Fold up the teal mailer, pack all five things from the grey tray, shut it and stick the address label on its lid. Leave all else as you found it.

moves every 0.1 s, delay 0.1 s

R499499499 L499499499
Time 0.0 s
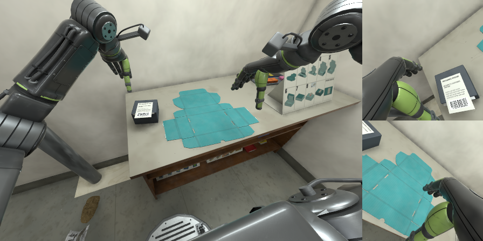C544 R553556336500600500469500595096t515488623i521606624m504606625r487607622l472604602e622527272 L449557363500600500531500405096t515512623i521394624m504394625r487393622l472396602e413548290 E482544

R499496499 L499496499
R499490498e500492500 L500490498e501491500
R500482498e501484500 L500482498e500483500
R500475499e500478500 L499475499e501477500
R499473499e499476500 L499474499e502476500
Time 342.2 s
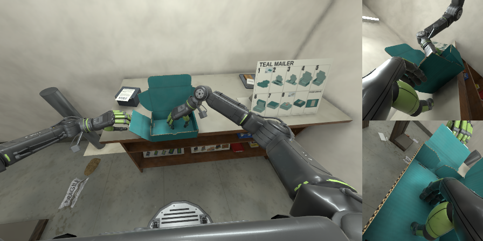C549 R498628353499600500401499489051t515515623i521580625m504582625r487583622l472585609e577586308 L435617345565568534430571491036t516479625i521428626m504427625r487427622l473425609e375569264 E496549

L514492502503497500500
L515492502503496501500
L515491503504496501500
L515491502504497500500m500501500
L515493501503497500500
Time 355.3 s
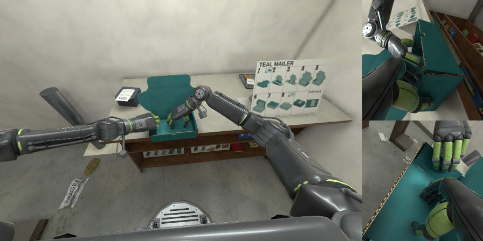C549 R498629353499600500401499489051t516516623i521582625m504582625r487583622l472585609e576586308 L466621349510574566403523489012t515478627i523450620m504452618r487440622l480460596e380559277 E496549

hold
L500499500500500499500t498516497i501491501m499488504r500493500l500505494
Lt500515497i500492500m500487505
Lt501510497i500492500m500486507l501504495
Lt500505498i500491500m500486504r500498500l501501496
Lt499504500i502489501m499494501
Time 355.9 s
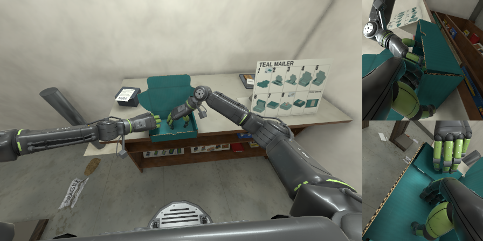C549 R498629353499600500401499489051t516516623i521582625m504582625r487583622l472585609e576586308 L466621349511574566403523489036t515490624i523441620m504438624r487433622l480465590e380560277 E496549

Lt498505500i505487502m499499499l501500498
Li506491503m500503499l501500500
Li505501502
Li501508501
Li498509501
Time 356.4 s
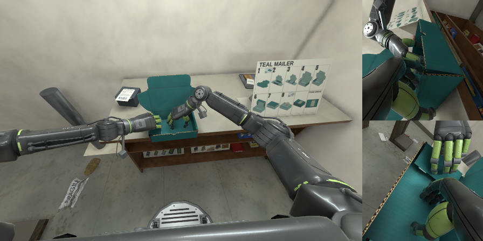C549 R498629353499600500401499489051t516516623i521582625m504582625r487583622l472585609e576586308 L466621349511574566403524489048t513495624i530428624m504436623r487432622l482465587e380560277 E496549

Li497508500
hold
hold
hold
L500500500500500502500i499503499
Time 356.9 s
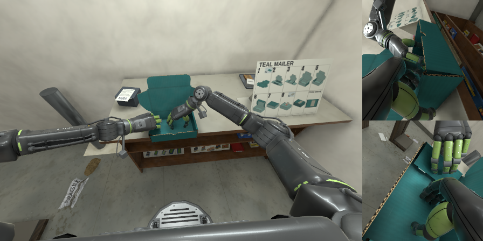C549 R498629353499600500401499489051t516516623i521582625m504582625r487583622l472585609e576586308 L466621349511574566403524489045t513495624i528434625m504436623r487432622l482465587e380560277 E496549

L500501500499500504500
L500501500499500506500
L500502500499500508500
L500502500498500509500
L500502500498500509500
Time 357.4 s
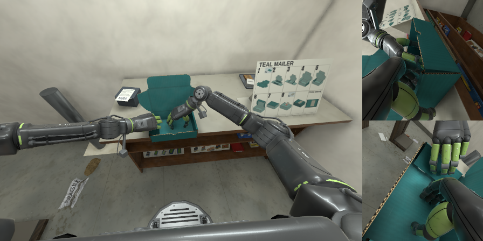C549 R498629353499600500401499489051t516516623i521582625m504582625r487583622l472585609e576586308 L465622349503576565402514489045t513495624i528434624m504436623r487432622l482465587e382555280 E496549

L500502499498500509500
L499503499498500509500e511480512
L499503500498500508500
L499503500498500508500
L499503500498500509500
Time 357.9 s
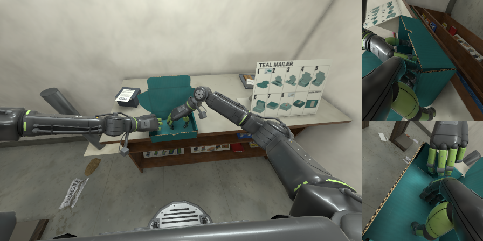C549 R498629353499600500401499489051t516516623i521582625m504582625r487583622l472585609e576586308 L464624349491578562401498489044t513495624i527435624m504436623r487432622l482465587e388546286 E496549

L500502500499500509500
L499502500499499507500
L498502499499500505500
L498502499
hold
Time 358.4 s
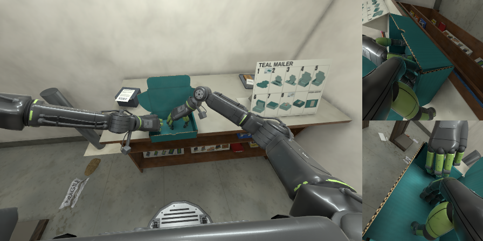C549 R497629353499600500401499489051t516516623i521583625m504582625r487583622l472585609e576586308 L464625349482577561402486489045t513495624i527434624m504436623r487432622l482465587e393539291 E496549

hold
Lt501489501i495506501m500508501
Lt503474501i495502501m500509500
Lt503472500i495501501m500510499
Lt504470495i498508500m501512496
Lt504471492i499516494m501512496
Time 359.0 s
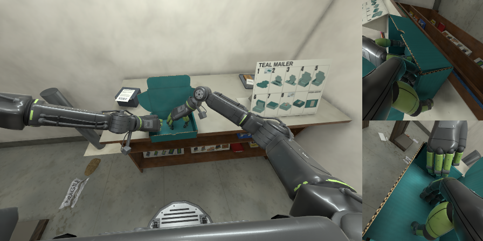C549 R497629353499600500401499489051t515516623i521583625m504582625r487583622l472585609e576586308 L464625349482577561402486490022t515474625i522434626m503440625r487432622l482465587e394539291 E496549

Lt505468488i499516494
Lt504467487
Li499511496
Lt504472488m501510496
Lt504475488i500506498m501510495
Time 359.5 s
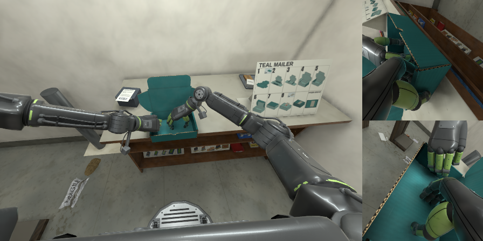C549 R498629353499600500401499489052t515515623i521581625m504582625r487583622l472585609e577586308 L463625349481577561402485489004t516462623i521442623m504444625r487432622l482465587e394539291 E496549

hold
L503501500
hold
L503502500500500501500
L503503500499500502500e501506502
L503505500499500502500
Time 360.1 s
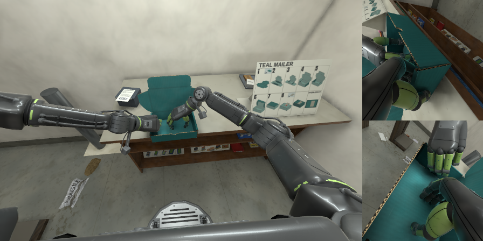C549 R498629353499600500401499489052t515515623i521581625m504582625r487583622l472585609e577586308 L463625349480577561402484489004t516461623i522442624m504444624r487432622l482465587e394539291 E496549

L502506500499500502500
L503508500499500502500e502507503
L502509500499500503500
R504511499 L502510500499500503500e501510503
L502511500499500503500
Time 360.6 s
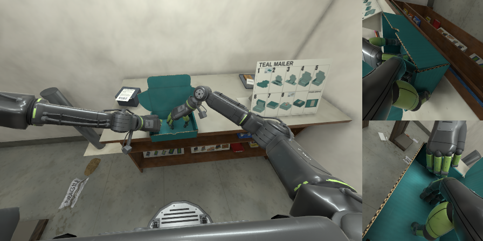C548 R498629353499600501401499490052t515515623i521582625m504582625r487583622l472585609e576586309 L463625349477576561403479489004t516462623i522442623m504445624r487432622l482465587e395540293 E496549

L501512500498500502500e501511503
L500512500498500502500
L500511500
Ll500499500
hold
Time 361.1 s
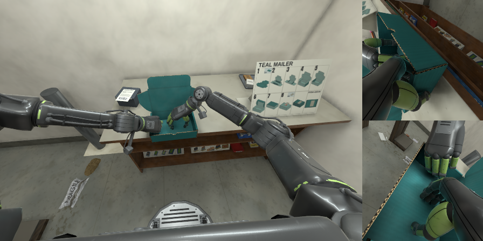C548 R498629353499600501401499490051t515516623i521582625m504582625r487583622l472585609e576586309 L463627350474575561404476489004t515463623i522442623m504445623r487432622l481465587e395542293 E496549

Ll500498501
R503508499t500496501 Ll500498502
R502497500t500492501i500504500m500504500r500503500l500503499 L501507499500499500500l500498503
R502484500t500486501i500509500m500509500r500509500l500507499 L501504499501499499500
R500472500t500485500i500512500m500512500r500512500l501509498 L501502499
R500467498i500509500m500509500 L501500498
R500467497i500505500l500504498 L502500498
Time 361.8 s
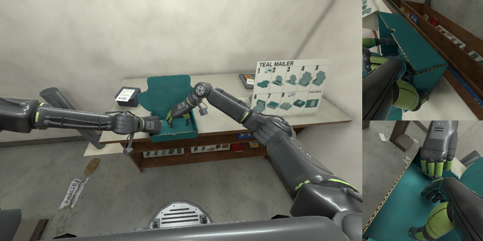C549 R498623352500600500401500489073t515503625i521591625m504591625r487592622l472593608e577583309 L463626349474574562404477488004t516462623i522442623m504445623r487432622l481464588e394543292 E496549

R501466498500501500500 Ll501501498
R505469497500503500500 Ll501502497
R510472497500507500500 Ll501503497
R515474497500511500500 Ll500501500
R519477497500515500500e522488495 Ll500499501
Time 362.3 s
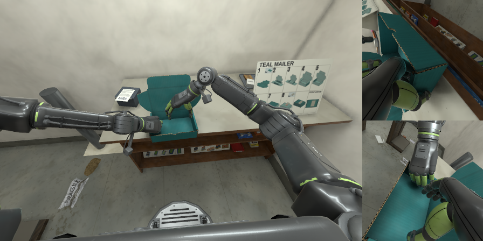C549 R500606351500600500400500495083t515498624i521596625m504595625r487596622l473593608e580577310 L463626348474574562404477488004t516462623i522442624m504445624r487432622l482466586e394543291 E496549

R521478496499516500500 L502500499
R521477496499516500500 L501500501
R520476496500517500500 L501500503
R520477497500517500500 L500500505
R519481501500516499500 L500500507
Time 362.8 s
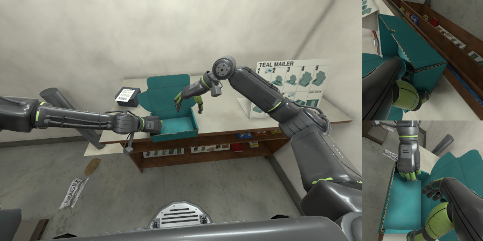C549 R510594350500600500403500524083t515498624i521596625m504595625r487596622l473593608e592571306 L463626349474574562404477488004t517462623i522441624m504444624r487432622l482465587e394543292 E496549

R518485506499516499500 L500500508
R516487508500517500500 L500500510
R516487508500517500500 L499499511
R515486507500516500500 L498499511
R515487507500516500500 L498499511
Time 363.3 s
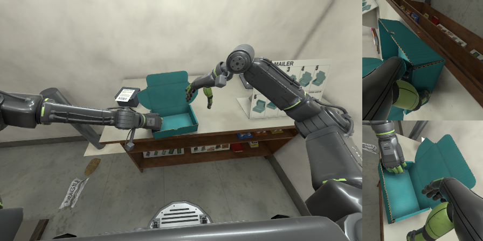C549 R520586353500600499415501553083t515498624i521596625m504595625r487596622l473593608e599567303 L463626354474574562404476488004t517461623i522440624m504444624r487432622l482465587e396541293 E496549

R516487507500517500500 L498500511
R516487507500517500500 L499501512e503505503
R516487507500516500500 L499501512
R516487507500516499500 L498500512
R516486508500516499500 L498500512e504503504
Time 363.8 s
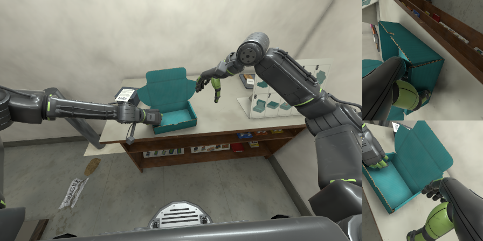C549 R529579357500600499436501577083t515498624i521596625m504595625r487596622l473593608e602563302 L462626360474574562403477488004t517461623i522440624m504444624r487432622l482465587e398541295 E496549

R517487508500517500500 L498501512
R517488509501517500500 L498501510e502505502
R517489510501516500500e501493500 L498501507
R516489512500516500500 L498501505e501505501
R514491515501517500500e497491503 L498501506
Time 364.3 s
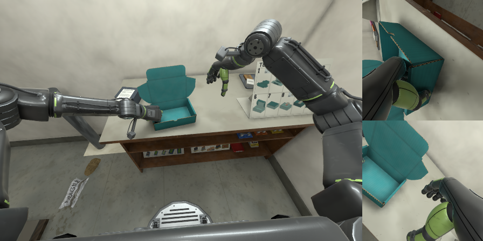C549 R538573362499600499463500593083t515498624i521596625m504595625r487596622l473593608e604559301 L461626366475575562403477488003t517461623i522440624m504444624r487432622l482465587e400542296 E496549

R512493515501516499500 L499501503e499506500
R513490514501516499500 L498501502
R514493514501517500500
R515492514501517500500
R514492515501516500500
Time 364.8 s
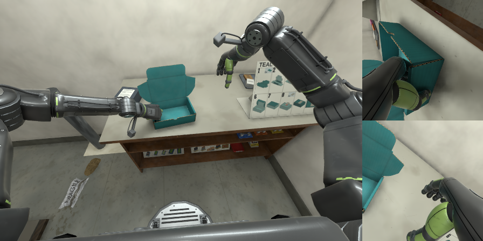C549 R546568371499600501494499600083t515498624i521596625m504595625r487596622l473593608e602554303 L461626368475574562403477488003t518460623i522440624m504444624r487432622l482465587e400544297 E496549

R513491515501516499500
R513492515501517499500
R513492515501517500500
R514493514501516500500
R513493515501516499500
